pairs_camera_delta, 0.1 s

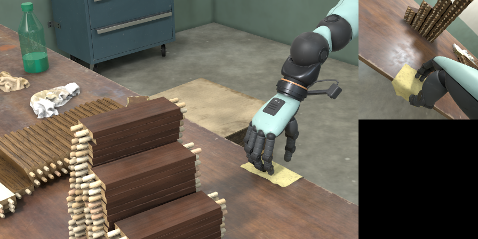R 203 88 1234, 9 88 46, -77 35 -53, 44, tips 14 16 124, 23 75 125, 5 76 125, -14 78 122, -35 78 109. Base. Camera 638, -4 -90 -43

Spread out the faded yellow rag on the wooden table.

position x=-13 y=+7 z=-9 rotation rx=+0.4 ry=+0.4 rz=+0.1 grip=+4 thumb thumb_x=+0 thumb_y=+0 thumb_z=+0 index index_x=+0 index_y=+4 index_z=+0 middle middle_x=+0 middle_y=+3 middle_z=+0 ring ring_x=+0 ring_y=+0 ring_z=+0 little little_x=+0 little_y=+0 little_z=+0 | base forward=+0 left=+0 turn_left=+0.0
